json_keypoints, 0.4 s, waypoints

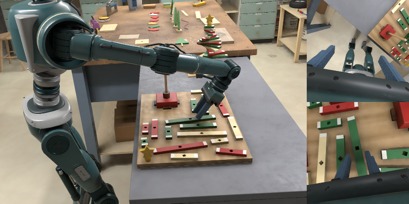R 478 -318 55, -54 20 -82, 35 94 0, 36. L 401 111 431, 0 0 -100, 0 -100 0, 110. Base. Camera -139 -1273 708, 36 81 -47, 90 -44 -7
{"right": {"points": [542.5, -341.7, 153.0, 468.0, -343.7, 54.9, 487.2, -291.6, 55.0]}, "left": {"points": [401.3, 111.4, 550.5, 401.4, 46.3, 430.6, 401.2, 176.3, 430.5]}, "base": [0.0, 0.0, 0.000]}

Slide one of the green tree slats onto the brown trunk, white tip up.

{"right": {"points": [542.8, -341.0, 137.3, 468.3, -343.7, 39.3, 487.0, -291.4, 39.4]}, "left": {"points": [401.5, 111.6, 550.4, 401.6, 46.6, 430.5, 401.4, 176.6, 430.4]}, "base": [-0.6, 0.2, 0.000]}
